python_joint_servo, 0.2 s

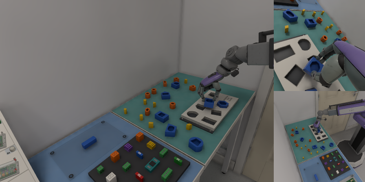R joints 35 71 80 31 -63 -72, 548 -243 815, -15 1 -99, 89 43 -13, 31, tips 16 24 122, 23 72 123, 6 70 123, -8 28 64, -17 31 57. Torso joints 706. Base. Camera 278 510 1272, 63 -62 -47, -72 -69 -6
arm.servo_j([0.614, 1.246, 0.080, 0.545, -1.096, -1.255])
arm.gripper.move(0.031)
arm.move_thumb(0.016, 0.024, 0.122)
arm.move_index(0.023, 0.072, 0.123)
arm.move_middle(0.006, 0.070, 0.123)
arm.move_ring(-0.008, 0.028, 0.064)
arm.move_little(-0.017, 0.031, 0.057)
torso.move(0.706)
base.move(0.000, 0.000, 0.000)

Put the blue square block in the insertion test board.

arm.servo_j([0.635, 1.225, 0.057, 0.519, -1.119, -1.257])
arm.gripper.move(0.017)
arm.move_thumb(0.018, 0.050, 0.112)
arm.move_index(0.022, 0.065, 0.122)
arm.move_middle(0.005, 0.054, 0.117)
arm.move_ring(-0.008, 0.028, 0.063)
arm.move_little(-0.016, 0.031, 0.057)
